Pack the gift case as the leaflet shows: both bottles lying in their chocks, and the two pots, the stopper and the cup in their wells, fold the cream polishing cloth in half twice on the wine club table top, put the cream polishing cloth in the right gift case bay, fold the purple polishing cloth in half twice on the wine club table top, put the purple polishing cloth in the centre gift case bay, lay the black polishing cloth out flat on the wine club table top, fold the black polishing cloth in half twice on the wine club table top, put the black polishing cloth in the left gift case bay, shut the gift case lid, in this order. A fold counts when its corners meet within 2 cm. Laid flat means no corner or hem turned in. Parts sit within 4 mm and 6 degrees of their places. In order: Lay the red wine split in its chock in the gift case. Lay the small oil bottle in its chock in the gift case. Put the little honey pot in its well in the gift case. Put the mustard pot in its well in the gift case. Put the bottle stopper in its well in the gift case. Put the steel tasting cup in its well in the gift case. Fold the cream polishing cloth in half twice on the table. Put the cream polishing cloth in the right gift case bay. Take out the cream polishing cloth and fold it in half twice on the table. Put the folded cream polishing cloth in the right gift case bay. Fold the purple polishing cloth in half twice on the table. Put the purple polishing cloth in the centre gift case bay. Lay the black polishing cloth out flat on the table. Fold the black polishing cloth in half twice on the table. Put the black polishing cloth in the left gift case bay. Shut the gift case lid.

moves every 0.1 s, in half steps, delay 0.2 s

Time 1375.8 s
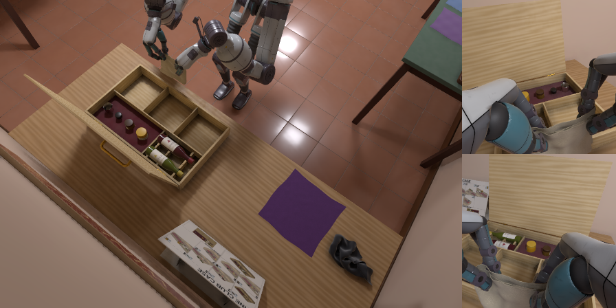C566 R439785498535590475441500420000t521542654i529562655m505563655e434825605 L460786483466591525559500581000t521454655i530434656m505435655e565824514

B500483500
B500486500
B500489500
B500491500
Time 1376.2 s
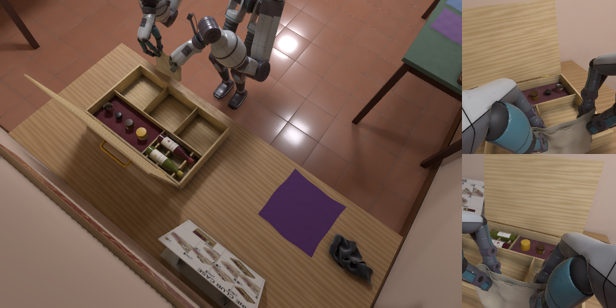C566 R433785502535590475441500420000t521542654i529562655m505563655e428825610 L454786487466591525559500581000t521454655i530434656m505435655e558824519

B500493500
B499496500
hold
hold
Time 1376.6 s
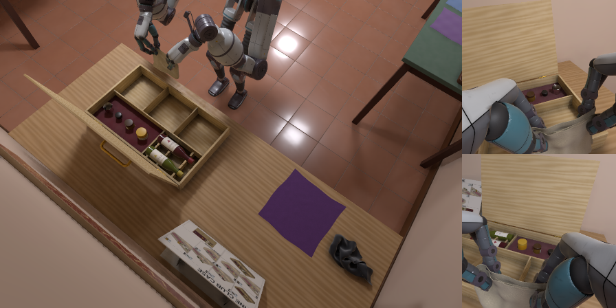C566 R430785504535590475441500420000t521542654i529562655m505563655e424825612 L451786490466591525559500581000t521454655i530434656m505435655e555824521

hold
hold
hold
hold
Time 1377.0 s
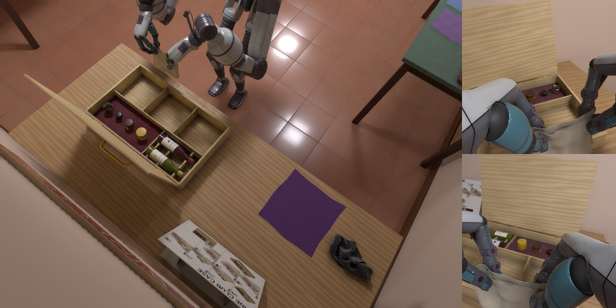C566 R430785505534590475441500420000t521542654i529562655m505563655e424825612 L451786490466591525559500581000t521454655i530434656m505435655e555824521

hold
hold
hold
hold
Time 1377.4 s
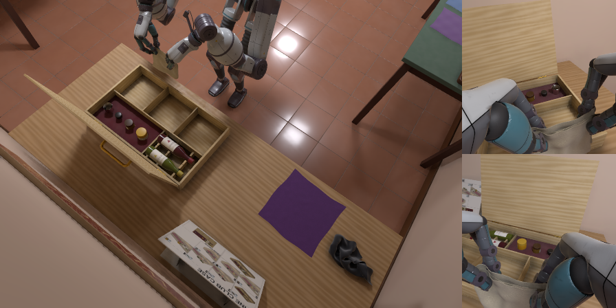C566 R429785505535590475441500420000t521542654i529562655m505563655e424825612 L451786490466591525559500581000t521454655i530434656m505435655e555824521

hold
hold
hold
hold
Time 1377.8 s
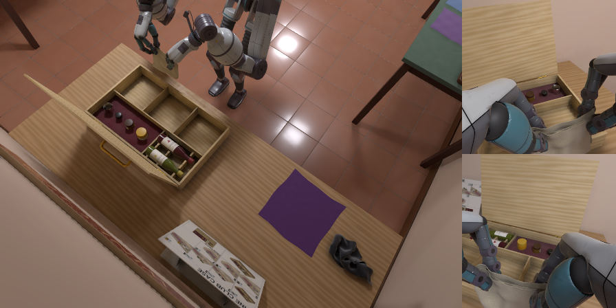C566 R429785505534590475441500420000t521542654i529562655m505563655e424825612 L451786490466591525559500581000t521454655i530434656m505435655e555824521

hold
hold
hold
hold
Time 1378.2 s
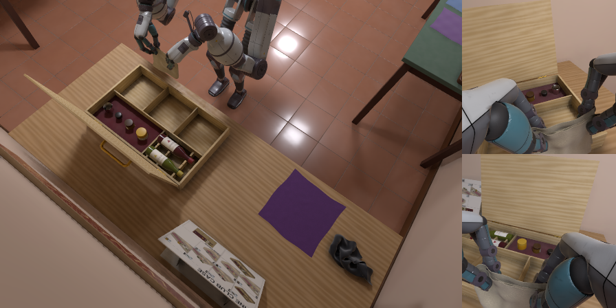C566 R429785505534590475441500420000t521542654i529562655m505563655e424825612 L451786490466591525559500581000t521454655i530434656m505435655e555824521

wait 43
R492500499 L493500497
R485500496 L485500496500502500500
R477500495501498502500 L474500494
R472502495 L471498494499502498500
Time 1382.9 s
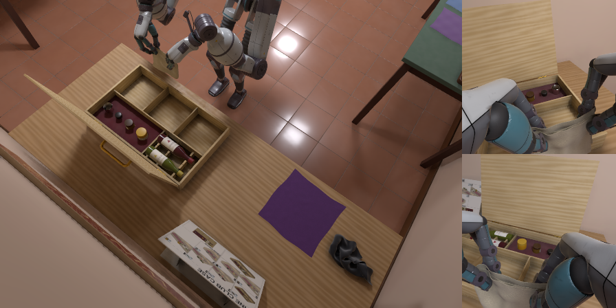C566 R429785505534590475441500420000t521542654i529562655m505563655e424825612 L450786490466591525559500581000t521454655i530434656m505435655e554824521

R471500494501498502500 L470498492499502498500
R473500492 L470500492499504498500
R473500492501498502500 L470500492
R473500492 L470502492498502501500
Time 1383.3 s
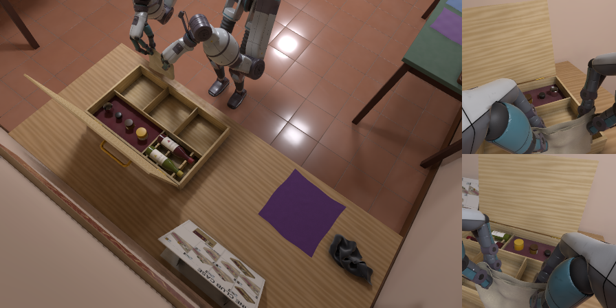C566 R424785504534591476442500419000t521542654i529562655m505563655e422823613 L445785488467591525560500580000t521454655i530434656m505435655e550822520

R473502492500498503500 L470502492498502501500
R473504492500498503500 L473502492499504498500
R474504491501498502500 L473502492e491486487
R474504491501498502500 L474506491499502498500e502484482
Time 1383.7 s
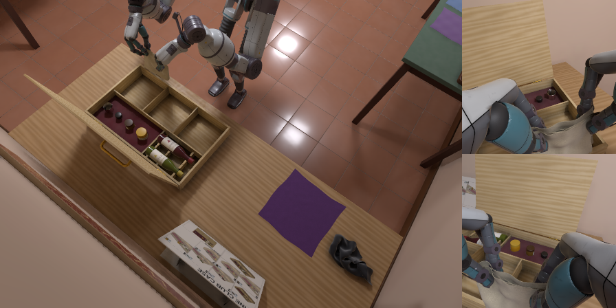C566 R418785502533591477443500418000t521542654i529562655m505563655e419822612 L439786487468591525562500578000t521454655i530434656m505435655e546821519

R477506492501498502500 L476508490497502500500e507484478
R477506492501498502500 L479508491497502500500e507484478
R477506492501498502500 L480506492499502498500e500488486
R479506491500496503500 L480506492499502498500e493490493
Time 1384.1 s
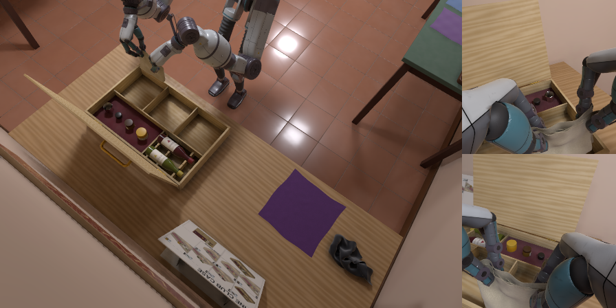C566 R413786500532592478444500417000t521542654i529562655m505563655e417820613 L433787485470592525564500577000t521454655i530434656m505435655e545817515

R483510493 L482508495
R487512495501498502500 L486514498497502500500
R493514497501498502500 L492516499
R496518498 L497518500500502500500
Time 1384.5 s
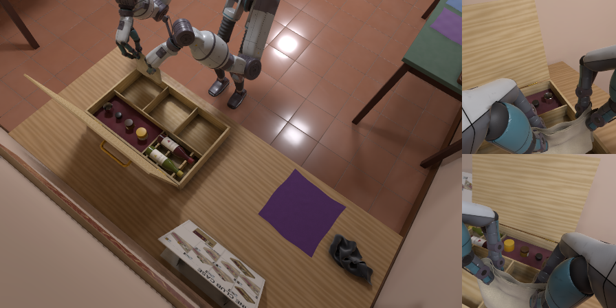C566 R409788499532593480446500416000t521542654i529562655m505563655e415819613 L429788483471593525565500576000t521454655i530434656m505435655e544815513

R499520498501498502500 L500520500500502500500
R500520500 L498520501499504498500
R501518502501498502500 L497518500
R501520502500498500500 L500518500
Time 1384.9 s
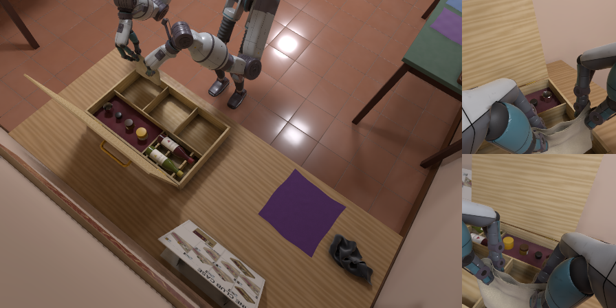C566 R408792498531593481447500415000t521542654i529562655m505563655e415819614 L428792483472593524566500575000t521454655i530434656m505435655e545816514

R501520502498498501500 L501520502500502500500
R502522503500498500500 L502520503
R503522505501498502500 L502520503499502498500
R502520503501498502500 L502520503
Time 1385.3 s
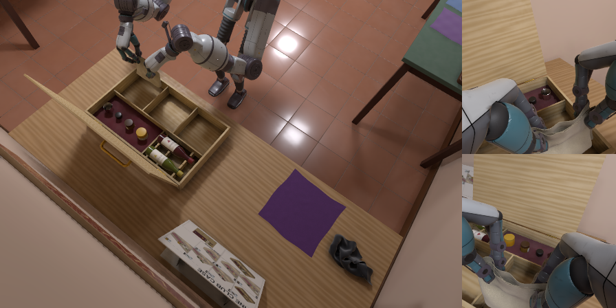C566 R408796498531593481448500414000t521542654i529562655m505563655e416821616 L428796484473593524567500574000t521454655i530434656m505435655e547817515

R504520502 L502520503
R505520504 L503520505499502498500
R506522505501498502500 L503520505
R506520505 L503520505
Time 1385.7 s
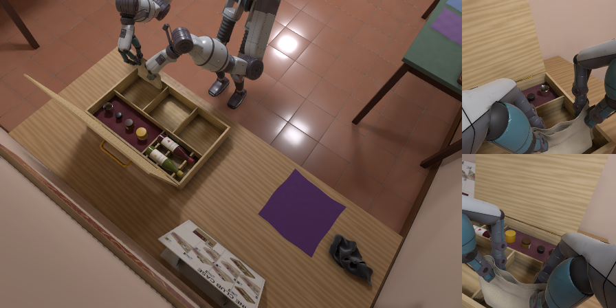C566 R408800499530594482449500414000t521542654i529562655m505563655e417822619 L428800484474594524568500573000t521454655i530434656m505435655e548819516

R502514503 L503516505
R501510502 L502510503
L501504502
hold
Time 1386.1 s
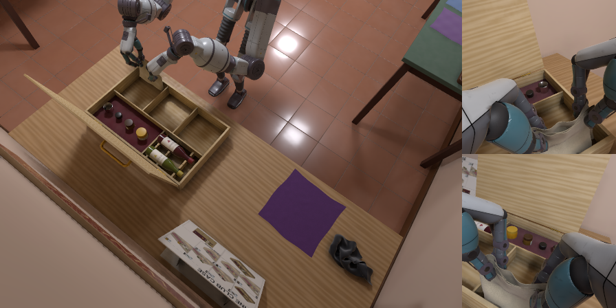C566 R409804500530594483450500413000t521542654i529562655m505563655e418824621 L429804485475594524569500573000t521454655i530434656m505435655e550821518

R500500500
hold
hold
hold
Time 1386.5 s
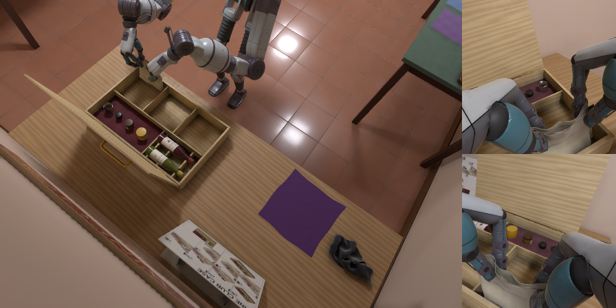C566 R409804500530594483450500413000t521542654i529562655m505563655e418824622 L429805485475594524569500573000t521454655i530434656m505435655e551821518

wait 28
R500504500 L500504500
R500508503 L500508500
R500512503 L503514500
R500512503502498499500 L504516502
R500516503 L501516502500502497500
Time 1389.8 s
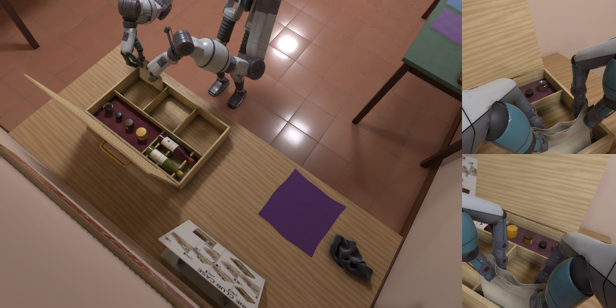C566 R409805500530594483450500413000t521542654i529562655m505563655e418825622 L429805485475594524569500573000t521454655i530434656m505435655e551821518

R498516501 L500514500
R497516500503500500500 L498512497
R495514496503498500500 L498514494502502499500
R493512493504498499500 L496512491500502497500
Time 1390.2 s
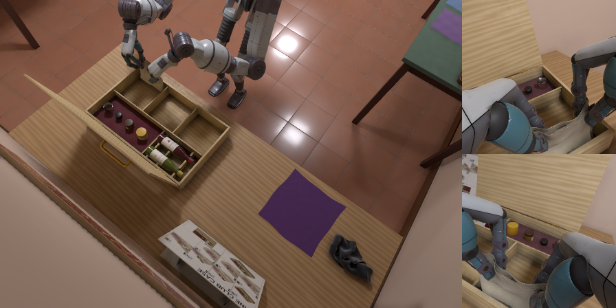C566 R409808501530594484451501413000t521542654i529562655m505563655e419826624 L430808486476594524569499572000t521454655i530434656m505435655e552822519

R491510491504498499500 L493510490500502497500
R490510490503496500500 L491510487500504497500
R489510488503496500500 L492510486502504496500
R489510488503496500500 L491510484
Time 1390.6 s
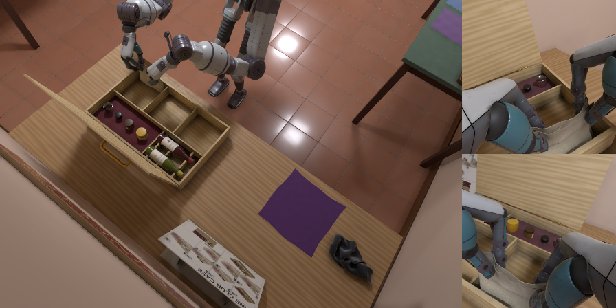C566 R408811500531594487452504412000t521542654i529562655m505563655e418825622 L429811484478594525570497571000t521454655i530434656m505435655e551822518

R489510488 L491510484500502497500t501480494
R489512488503498500500 L491510484499504498500
R488510486503496500500 L488510484498504497500
R487510485503496500500 L488512484499504496500
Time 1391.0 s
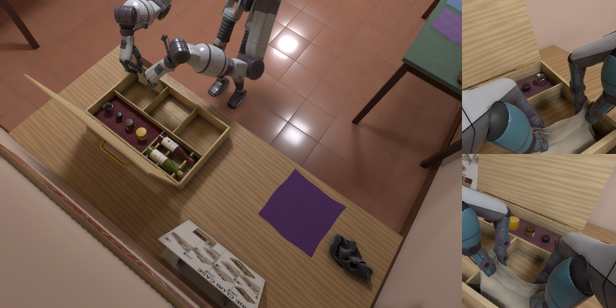C566 R406813497531595490454505411000t521542654i530562655m505563655e417824621 L427813482481594527572495569000t521454655i530434656m505436655e549820517

R487512485501496502500 L488514484
R487514485 L490514485499502498500
R488514486501498502500 L490514485497502500500
R489514488501498502500 L491512487497504500500
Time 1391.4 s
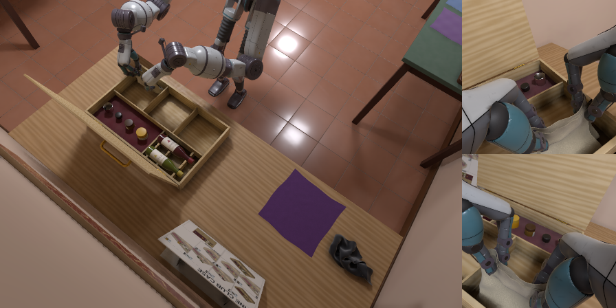C566 R404816494531595492457507410000t521542654i530562655m505563655e416822618 L424816479484595527574494567000t522453655i530434656m505436655e547818516

R490514490500496503500 L492514486
R490516490 L492514486497502500500
R490516490501498504500 L492514489497502500500
R490514490501498504500 L492516489497502500500
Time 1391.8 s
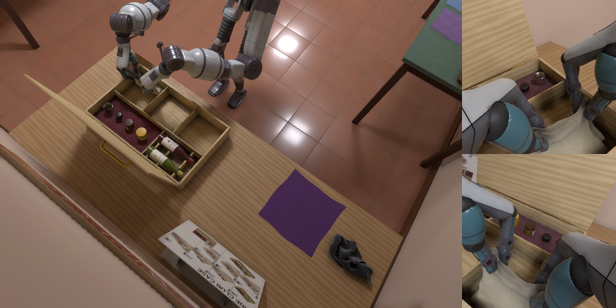C566 R402819491530595493458507409000t521542654i530562655m505563655e416821617 L422819476485595526575494566000t522453655i530434656m505436655e546817515

R492512489 L494514487497502500500
R493510490500498503500 L496512491497502500500
R495508496 L497506492497502500500
hold
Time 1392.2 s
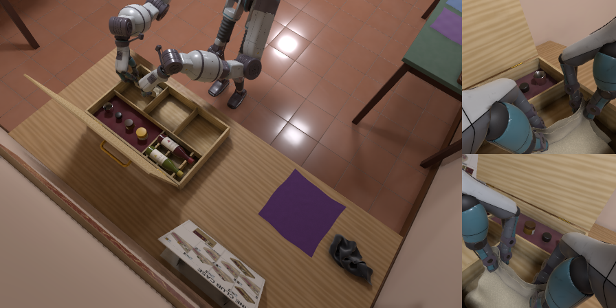C566 R400822489528596494459506409000t521542654i530562655m505563655e416821616 L421822474485596525576494565000t522453655i530434656m505436655e545817515

hold
hold
R497500500
hold
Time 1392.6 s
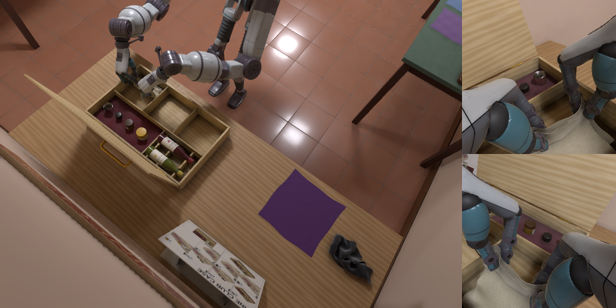C566 R400823488527596494460506409000t521542654i530562655m505563655e416821616 L420823473486596524576495564000t522453655i530434656m505436655e545817515

hold
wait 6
L502502499
R494502499 L500504497
R493506497 L498508494499500498500
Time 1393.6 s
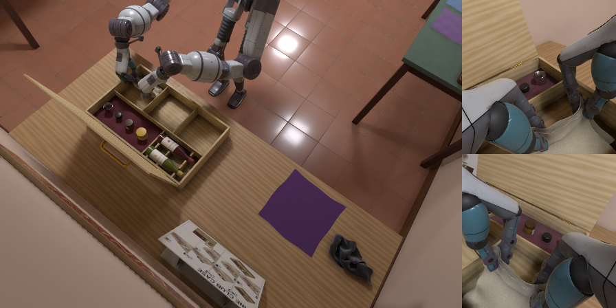C566 R400823488527596494460506409000t521542654i530562655m505563655e416821616 L420823473486596524576495564000t522453655i530434656m505436655e545817515

R492508496 L497508492
R491508494500500503500 L496510491
R493506493 L496508491
R494506495 L497508492497500500500
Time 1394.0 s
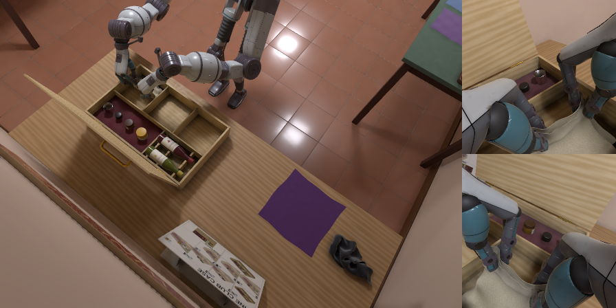C566 R399824487527596494460506409000t521542654i530562655m505563655e416820615 L419824472486596524576495564000t522453655i530434656m505436655e545817515

R494508495 L495508493
R493508493 L495510493
R493508493 L495510493499500498500
R493506493 L497508492
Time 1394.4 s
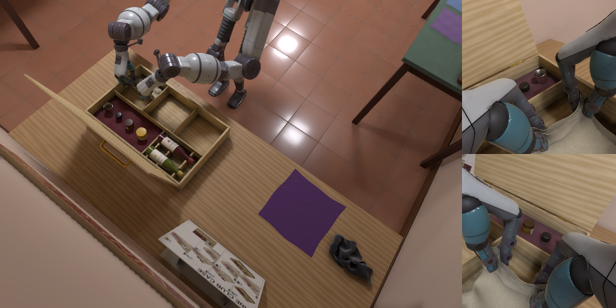C566 R398826486526596494460505409000t521542654i530562655m505563655e416820615 L418826471486596523576495564000t522453655i530434656m505436655e544817515

R494506495500498503500 L497508492
R494506495 L497508492
R492508496 L497508492
R492508496 L496506491498500501500
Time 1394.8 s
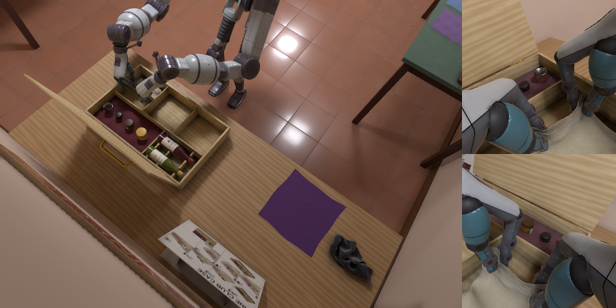C566 R397827484525597494461505408000t521542654i530562655m505563655e416820614 L417828469487596523576495564000t522453655i530434656m505436655e543816515

R493506493 L496506491
R493506493498500501500 L498508490
R493506493 L499508491
R494508495498500501500 L497508492498498501500
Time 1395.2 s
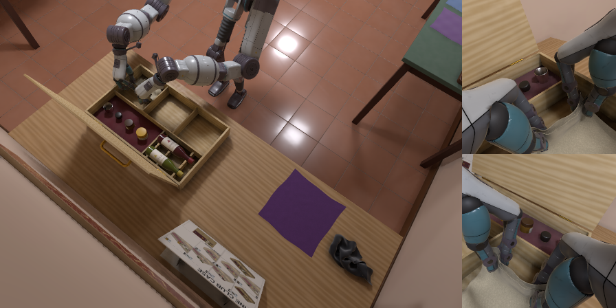C566 R396829483525597494460505408000t521542654i530562655m505563655e416820613 L416829468486597522576496564000t522453655i530434656m505436655e542816515

R492508496 L497508492
R492510496497500502500 L498510494497500502500
R495510496 L498510494
R496512498496500501500 L499512496497500502500
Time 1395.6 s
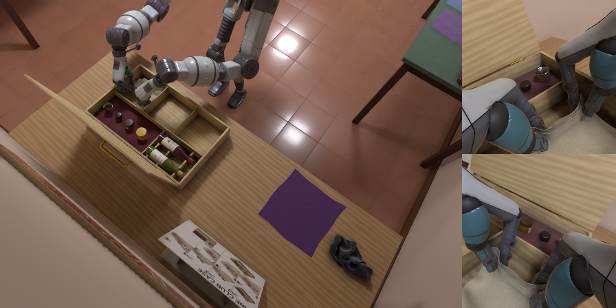C566 R395830481525597493460503408000t521542654i530562655m505563655e416820612 L415831467486597522576497565000t522453655i530433656m505436655e542816515

R496510498496500501500 L499510496495500503500
R496510501497500502500 L500508497
L500504497
R498502501
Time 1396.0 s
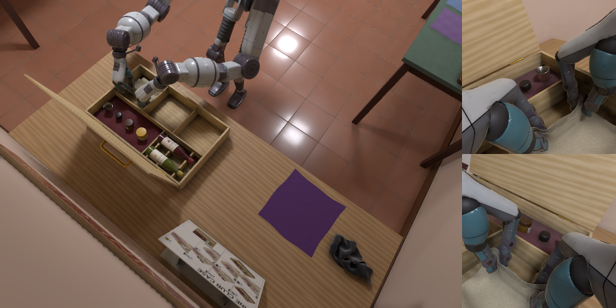C566 R394833480524596490460500408000t521542654i530562655m505563655e417821614 L415833466484597519576500565000t522453655i530433656m505436655e543817516

hold
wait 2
R498502501t502520494i500488496m501494497 L500500500501500502500t501477492i499515494m501507497
R501502502500502500500t503525491i499485494m501493496 Lt502472489i499518492m501508496
Rt502520494i499490496m501496497 Lt501478492i500513494m501505497
